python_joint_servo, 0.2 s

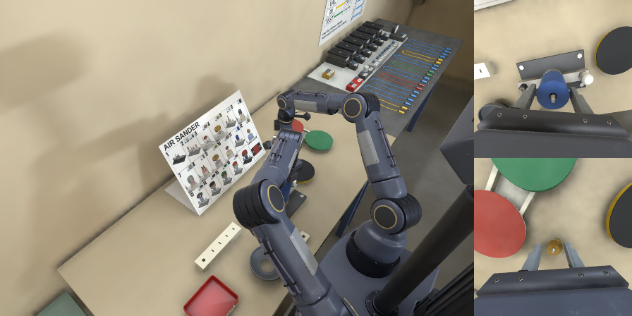R joints 19 47 3 61 -23 67 -49, 580 -402 25, 0 0 -100, -65 76 0, 46. L joints -23 52 37 82 -42 76 -125, 405 -116 113, 0 0 -100, -28 -96 0, 67. Torso joints 480. Base. Camera 89 508 969, 44 -54 -72, -77 -63 -1
right.servo_j([0.330, 0.819, 0.047, 1.068, -0.403, 1.176, -0.862])
right.gripper.move(0.046)
left.servo_j([-0.409, 0.909, 0.644, 1.432, -0.732, 1.323, -2.183])
left.gripper.move(0.067)
torso.move(0.480)
base.move(0.000, 0.000, 0.000)

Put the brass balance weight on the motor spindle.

right.gripper.move(0.012)
